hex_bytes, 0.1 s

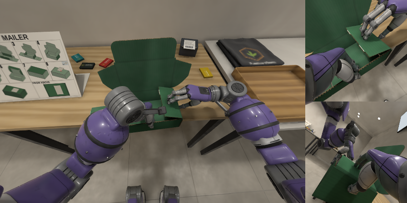R 94 390 261, -73 68 3, -68 -73 -5, 59, tips 14 8 124, 23 82 126, 6 82 125, -10 40 64. L -4 424 185, 23 93 -28, -1 -29 -96, 0, tips 15 -39 124, 23 -52 126, 5 -51 125, -10 -43 56. Base. Head 0 55. Camera 1260, 0 82 57, 100 0 0

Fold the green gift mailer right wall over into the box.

80280A8288B58477D78B88008008008008008008008008008008007EF800800800800800800FF8800800800800800800800800800800800800800800800800800
